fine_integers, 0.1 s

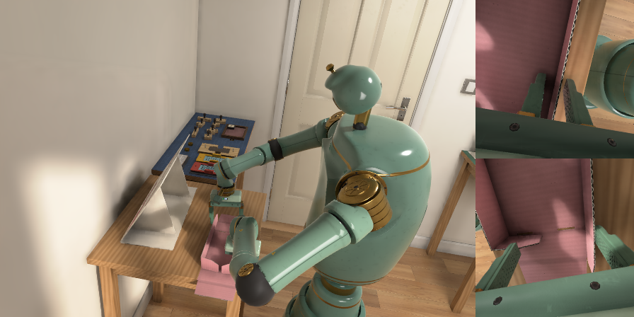R 430 -110 54, -11 10 -99, 99 6 -10, 98. L 344 45 19, -1 -37 -93, -100 0 1, 25. Base. Camera 291 999 910, 10 -88 -46, -98 -15 9
43026,-10992,5436,-20564,-21784,-11,9806,34394,4541,1875,20077,-20138,3811,2520,0,0,0

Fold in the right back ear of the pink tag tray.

42951,-10982,4978,-20635,-21837,-115,9812,34445,4516,1892,20094,-20135,3848,2520,2,2,0
